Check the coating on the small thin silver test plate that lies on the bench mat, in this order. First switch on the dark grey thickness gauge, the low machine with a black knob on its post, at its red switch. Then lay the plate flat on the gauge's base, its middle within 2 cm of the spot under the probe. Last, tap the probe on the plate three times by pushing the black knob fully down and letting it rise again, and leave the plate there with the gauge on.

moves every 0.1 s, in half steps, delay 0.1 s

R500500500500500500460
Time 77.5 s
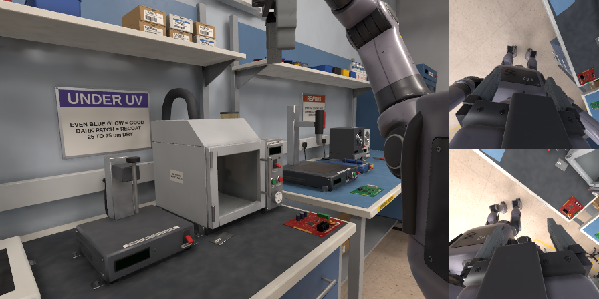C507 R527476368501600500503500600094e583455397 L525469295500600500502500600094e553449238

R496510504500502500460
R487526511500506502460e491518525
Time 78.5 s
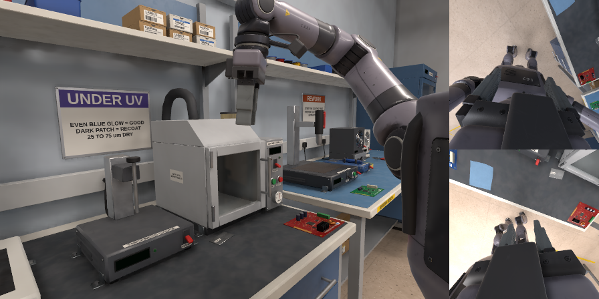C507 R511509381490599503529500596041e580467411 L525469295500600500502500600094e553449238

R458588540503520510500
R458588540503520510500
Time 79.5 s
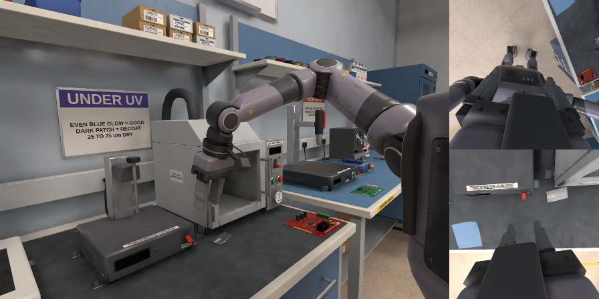C507 R489557402479596518564500577041e565479417 L525469295500600500502500600094e553449238

R464574534506518506500
R473554524506514506500
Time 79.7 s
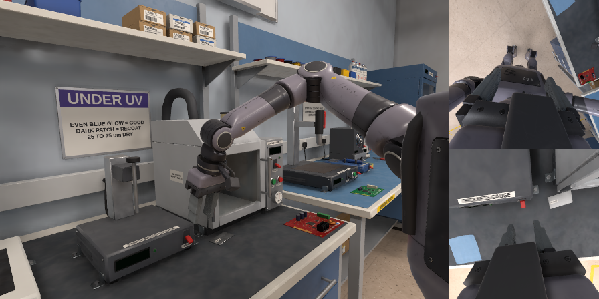C507 R485567406478595521569500572041e559481416 L525469295500600500502500600094e553449238

R483530515504508504500
R494512506
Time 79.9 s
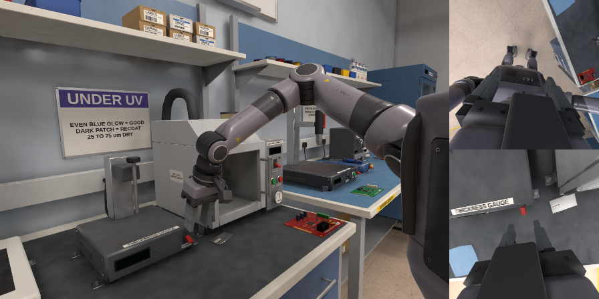C507 R483572408477594524572500569041e555482415 L525469295500600500502500600094e553449238

hold
hold
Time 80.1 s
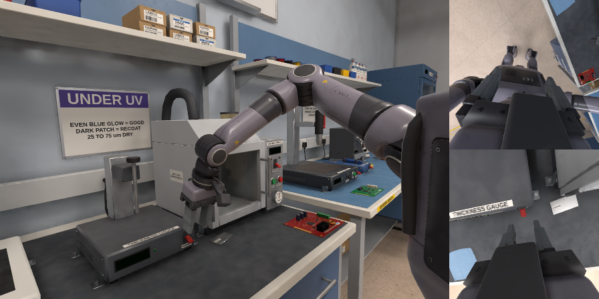C507 R482572409477594524573500569041e553483414 L525469295500600500502500600094e553449238

R498502502500500500496
R496516504
R494532506
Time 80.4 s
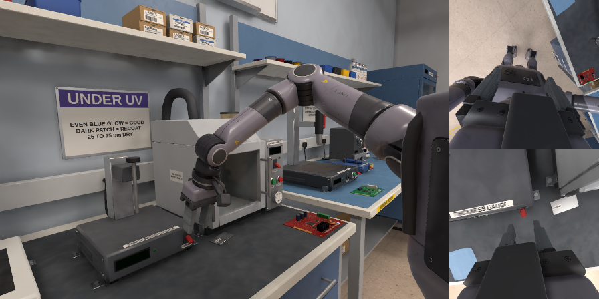C507 R482572409477594524573500569041e553483414 L525469295500600500502500600094e553449238

R491546510500500500506
R489552511
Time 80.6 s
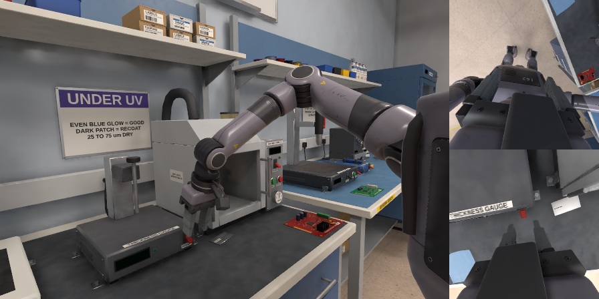C507 R481576409477594524573500568037e552484414 L525469295500600500502500600094e553449238

R489548509
R492540508
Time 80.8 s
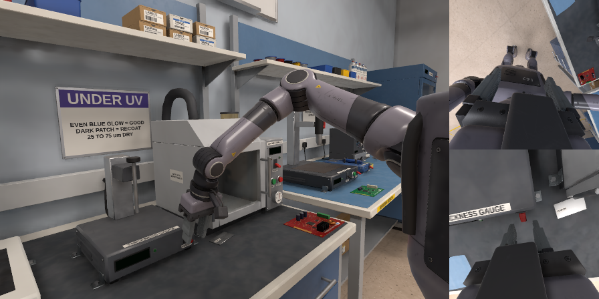C507 R481580410477594524573500569037e549486414 L525469295500600500502500600094e553449238

R496522504
hold
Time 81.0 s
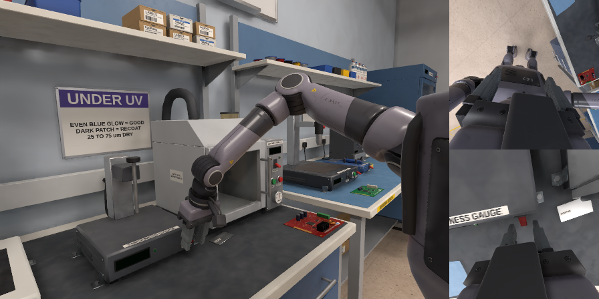C507 R479586411477594524573500568037e546488413 L525469295500600500502500600094e553449238

R500500500
R500500500500500500474
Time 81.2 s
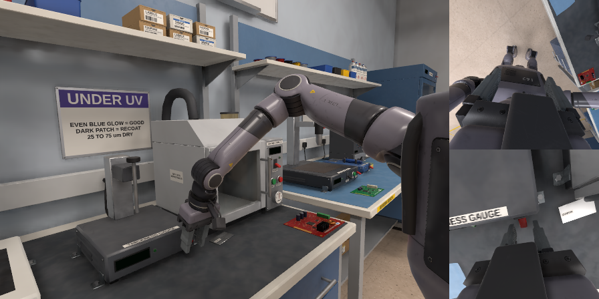C507 R479587412477594524573500569037e546489413 L525469295500600500502500600094e553449238

hold
hold
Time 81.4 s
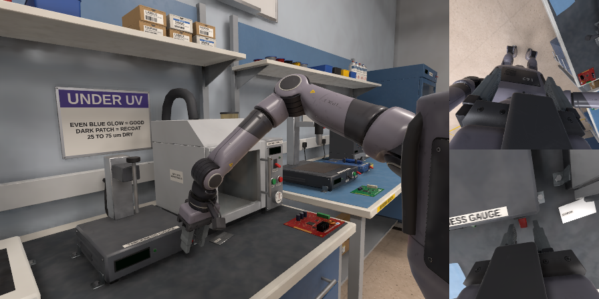C507 R479587412477594524573500569036e546489413 L525469295500600500502500600094e553449238

hold
hold
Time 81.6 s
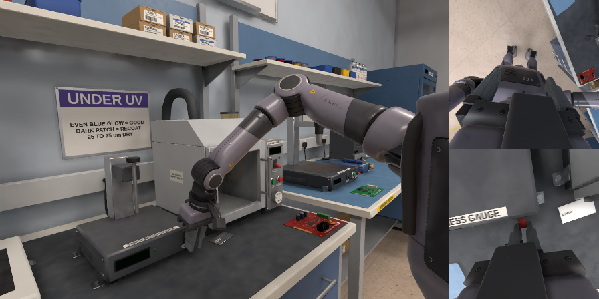C507 R479587412477594524573500568014e546489413 L525469295500600500502500600094e553449238

R500490500
R500480498500500502496
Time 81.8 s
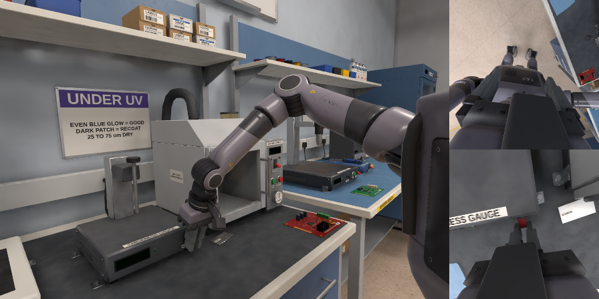C507 R479587412477594524573500569014e546489413 L525469295500600500502500600094e553449238

R498472500500500502505
R498472502500500502518
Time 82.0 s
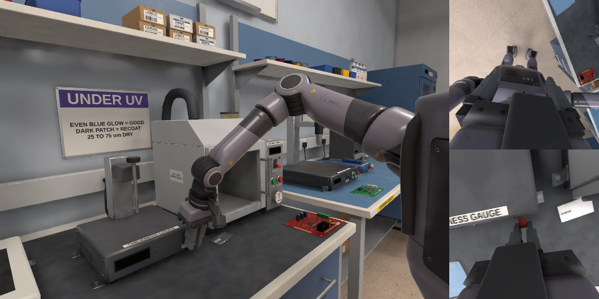C507 R480585411478594524573500568014e547488413 L525469295500600500502500600094e553449238

R498480502
hold
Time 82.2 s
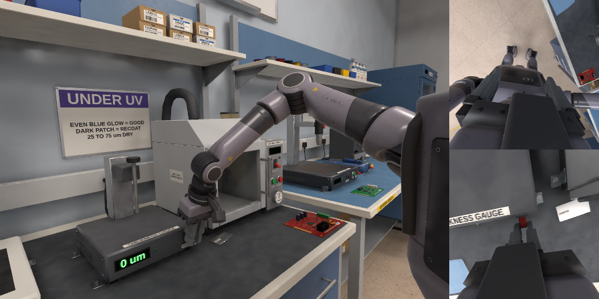C507 R479583412478595523573500569014e548487413 L525469295500600500502500600094e553449238

hold
hold
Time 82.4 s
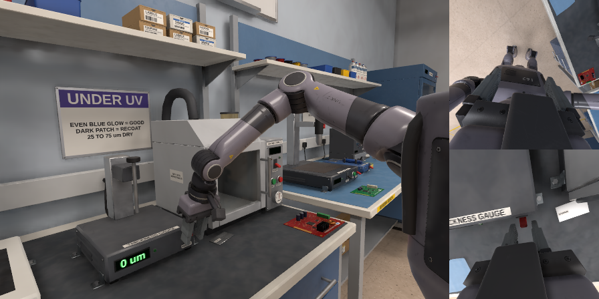C507 R479582412477594524573501569032e548487414 L525469295500600500502500600094e553449238

hold
hold
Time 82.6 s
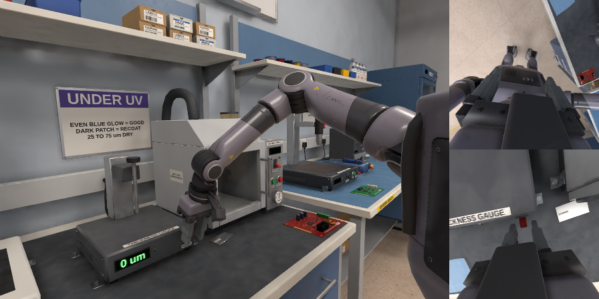C507 R479582412477594524573501569032e548487414 L525469295500600500502500600094e553449238

R508486492502500500500
R521474489502498502540
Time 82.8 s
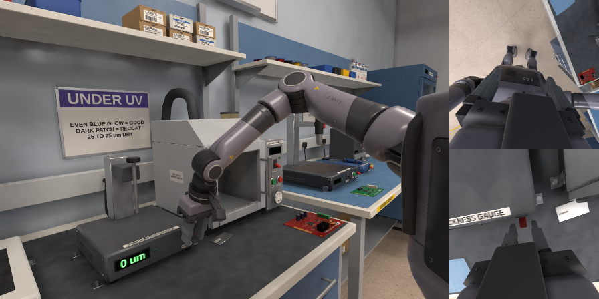C507 R479582412477594524573500568032e548487414 L525469295500600500502500600094e553449238

R542468502508494506540
R561474524515492513540
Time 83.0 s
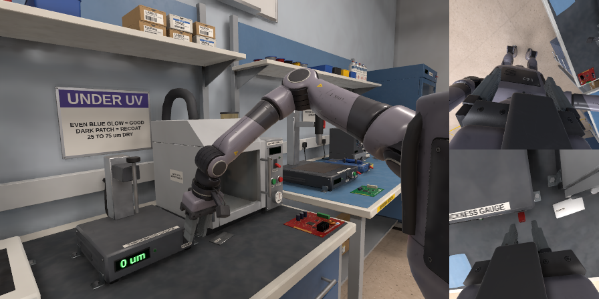C507 R482578410475594525572501569032e551485414 L525469295500600500502500600094e553449238

R567492546519490519540
R567510562521488521540
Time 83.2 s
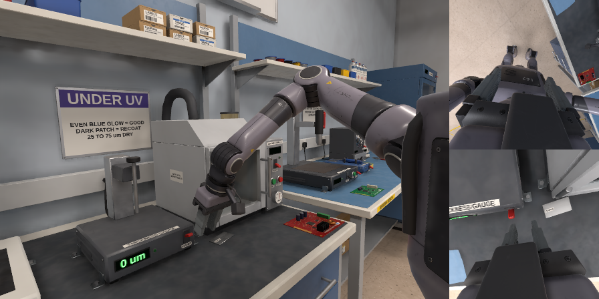C507 R489576414469590530569500572047e559483417 L525469295500600500502500600094e553449238

R564520566521486521527
R557518561519486521500
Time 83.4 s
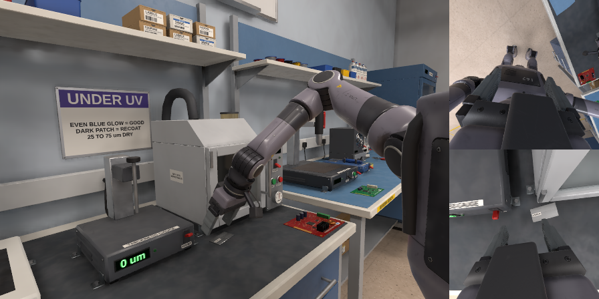C507 R497577420460585534566500575072e569486422 L525469295500600500502500600094e553449238

R547514547515490517500
R534510534511494513500
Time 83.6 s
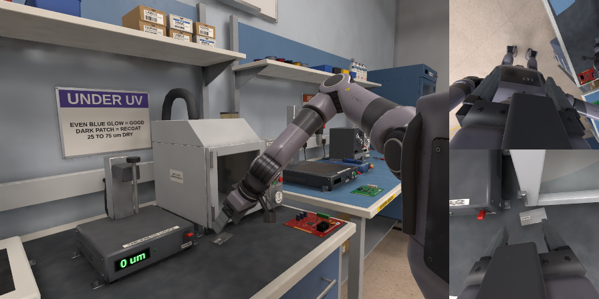C507 R502579426452579537562501579072e578487424 L525469295500600500502500600094e553449238

R519506519
hold
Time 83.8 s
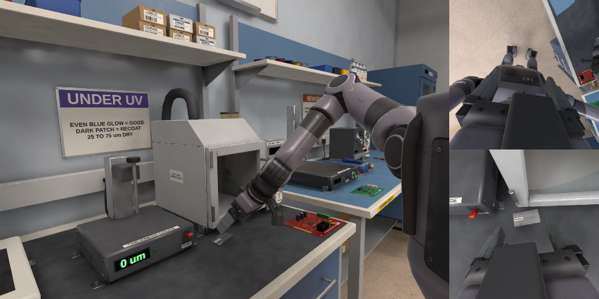C507 R505580429448576538560501580089e583488424 L525469295500600500502500600094e553449238

R502500502
hold
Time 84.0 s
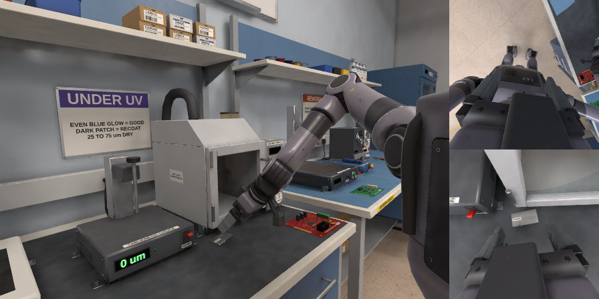C507 R506580429448576539560501580089e584487424 L525469295500600500502500600094e553449238

hold
hold
R490516507
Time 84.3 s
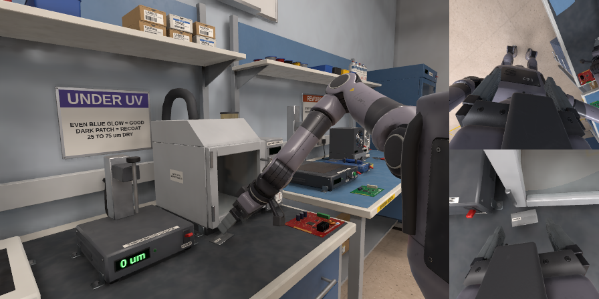C507 R506580430448576539560500580089e583487424 L525469295500600500502500600094e553449238

R479532515
R473544518
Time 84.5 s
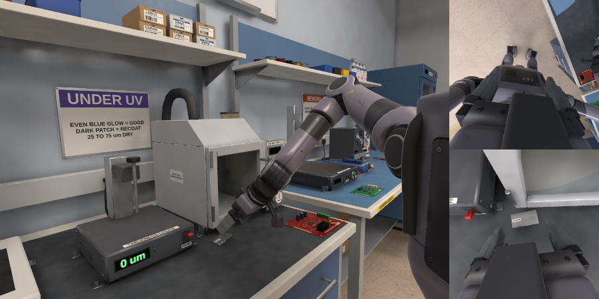C507 R504582430448576539560500580089e583489425 L525469295500600500502500600094e553449238

R473546518
R483540511
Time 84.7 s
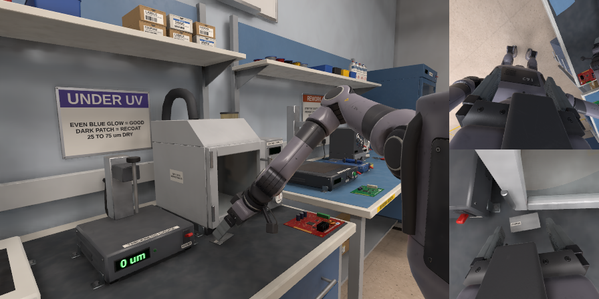C507 R501587432448576539560500580089e581495427 L525469295500600500502500600094e553449238

R494528504
R498514500
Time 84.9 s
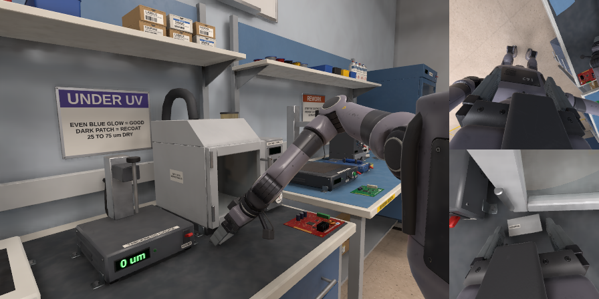C507 R500591433448576539560500580089e581501429 L525469295500600500502500600094e553449238

hold
hold
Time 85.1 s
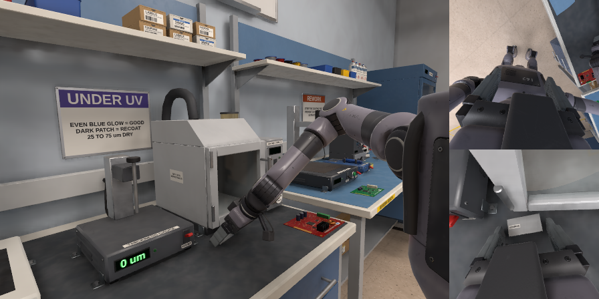C507 R500591433448576539560500580089e581503429 L525469294500600500502500600094e553449238

R498506502
R496504504498500500472
hold
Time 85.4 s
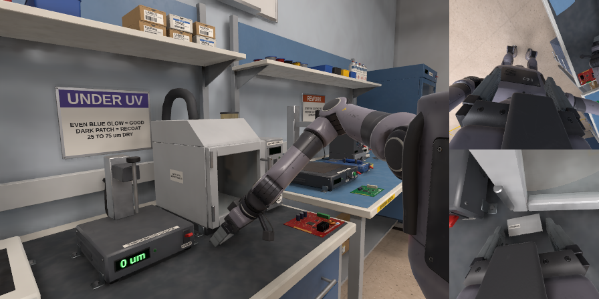C507 R500591433448576539560500580089e581503429 L525469294500600500502500600094e553449238

hold
hold
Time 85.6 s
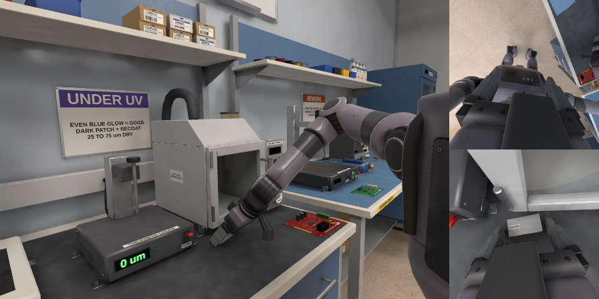C507 R500591434448576539560500580089e581503429 L525469294500600500502500600094e553449238

hold
hold
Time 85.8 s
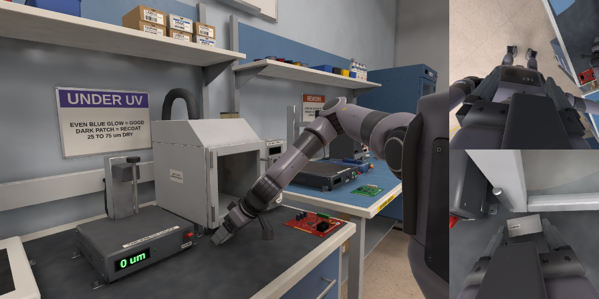C507 R500591434448576539560500580074e581503429 L525469295500600500502500600094e553449238

R498504500
hold
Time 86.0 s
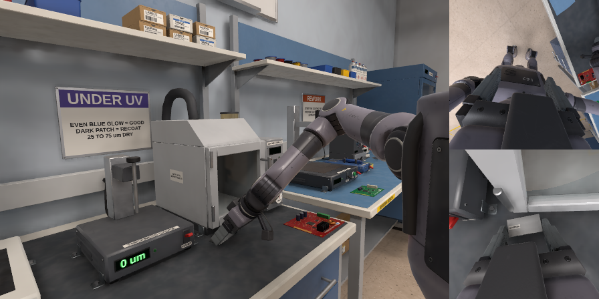C507 R500591434448576539560500580074e581503429 L525469295500600500502500600094e553449238

hold
R500498498
R502490496
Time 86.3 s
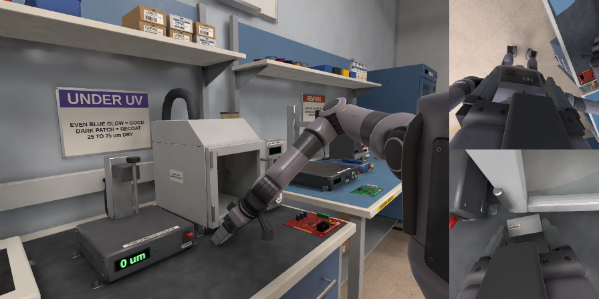C507 R500591434448576539560500580074e581503429 L525469295500600500502500600094e553449238

R508484492
R515480489
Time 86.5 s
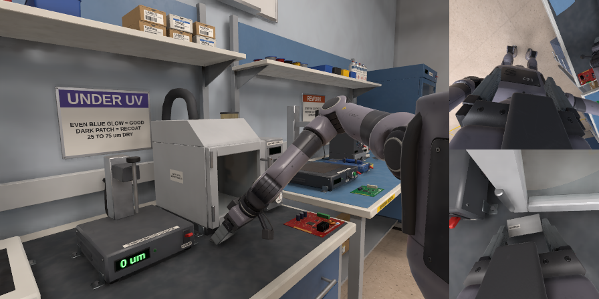C507 R500590433448576539560501580074e581502429 L525469295500600500502500600094e553449238

R513460491
R504438496e501428476
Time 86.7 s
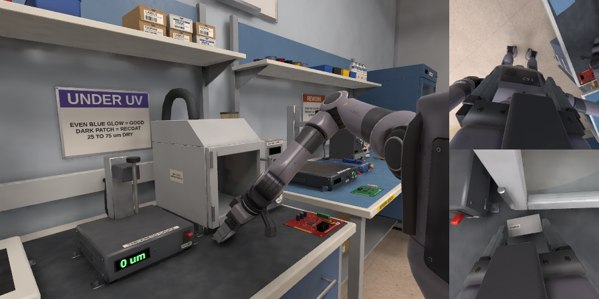C507 R502588432448576539560501580074e581498428 L525469295500600500502500600094e553449238

R500426500e502418468
R500424498500498500500e506420462
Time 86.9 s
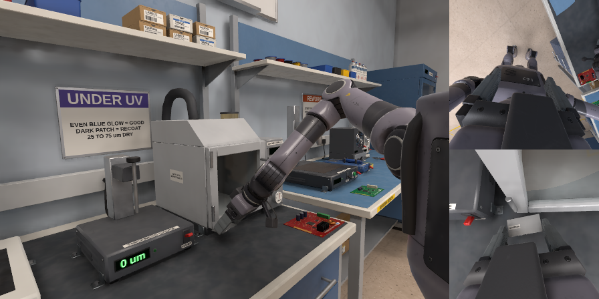C507 R502580432448576539560501580074e581491426 L525469295500600500502500600094e553449238

R500436498
R500454500
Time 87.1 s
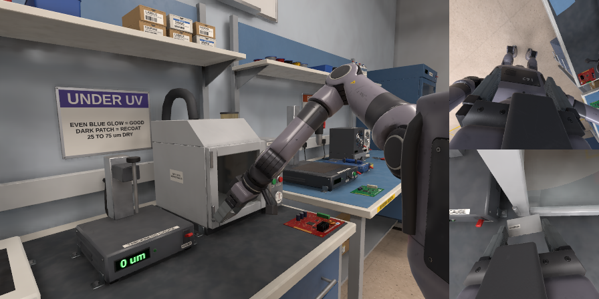C507 R502572432448576538560501580074e582482421 L525469295500600500502500600094e553449238

R498474502
hold
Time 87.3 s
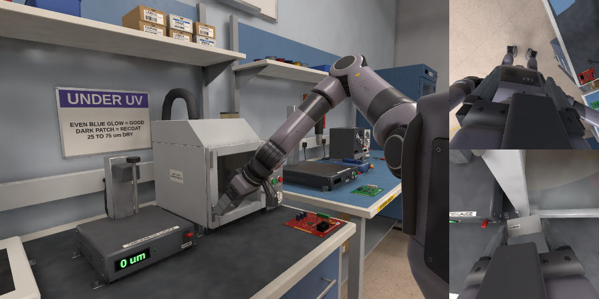C507 R502568432448576538560501580074e583477418 L525469295500600500502500600094e553449238

hold
R500502500
